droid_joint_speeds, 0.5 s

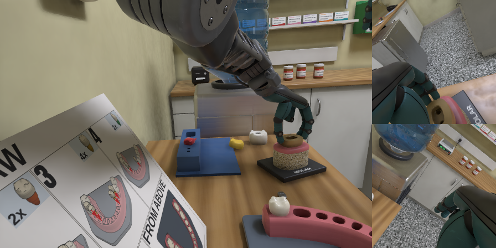R joints 30 19 -26 105 13 -90 29, 590 -160 344, 0 0 -100, 100 0 0, 96, tips 15 -12 123, 21 106 124, 4 106 125, -13 107 122. L joints 37 5 -37 48 59 -55 -58, 591 25 92, -2 -3 -100, -37 93 -2, 49, tips 16 -12 124, 24 -76 125, 6 -77 125, -10 -43 55. Torso joints 577. Base. Camera -13 237 323, 95 9 -29, 7 -99 -8

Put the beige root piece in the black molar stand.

[0.00, 0.00, 0.00, 0.00, 0.00, 0.00, 0.00, 0.00, 0.000, 0.000, 0.000, 0.000, 0.000, 0.000, 0.000, 0.000, 0.000, 0.000, 0.000, 0.000, -0.01, 0.02, 0.00, 0.06, -0.01, -0.03, 0.04, 0.40, 0.001, 0.050, 0.004, 0.003, -0.029, 0.002, 0.000, -0.027, 0.003, 0.000, 0.000, 0.000, 0.000, 0.000, 0.000, 0.000]
